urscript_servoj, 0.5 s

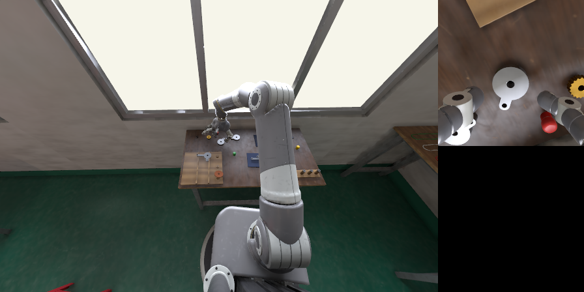R joints -7 52 19 84 -35 55 -51, 656 214 816, 0 0 -100, 35 94 0, 60, tips 0 -43 176, 30 124 157, 0 41 178, -30 125 157. Torso joints 735. Base. Camera 13 164 1595, 59 6 -81, 10 -100 0
servoj([-0.1175, 0.9071, 0.3395, 1.4635, -0.6172, 0.9682, -0.8908])
rq_move(154)
set_thumb([0.000, -0.043, 0.176])
set_index([0.030, 0.124, 0.157])
set_middle([0.000, 0.041, 0.178])
set_ring([-0.030, 0.125, 0.157])
set_torso([0.735])
set_base([0.000, 0.000, 0.0000])

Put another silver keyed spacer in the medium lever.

servoj([-0.1210, 0.9308, 0.3347, 1.4652, -0.6192, 0.9395, -0.8826])
rq_move(153)
set_index([0.030, 0.123, 0.157])
set_middle([0.000, 0.040, 0.178])
set_base([0.000, 0.000, -0.0004])
